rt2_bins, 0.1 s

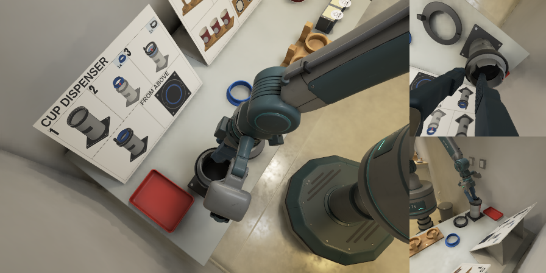R 414 433 190, 19 30 -94, -52 84 16, 27. Base. Camera 278 534 755, 32 -17 -93, -63 -77 -7

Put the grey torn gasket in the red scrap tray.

0 129 127 124 129 128 127 180 128 128 128
